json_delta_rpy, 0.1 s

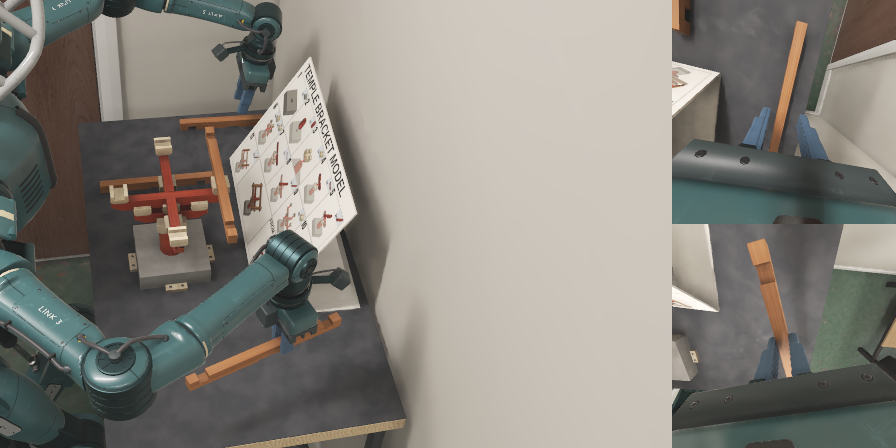R 492 -321 985, 1 0 -100, 30 -95 0, 15. L 550 363 905, -21 1 -98, 3 100 0, 38. Base. Camera 233 -1152 2200, 24 64 -73, 96 -24 11

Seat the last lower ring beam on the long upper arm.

{"right": {"position": {"x": -9.8, "y": 12.7, "z": 16.8}, "rotation": {"roll": -0.1, "pitch": 0.2, "yaw": 3.8}, "grip": 0.08}}
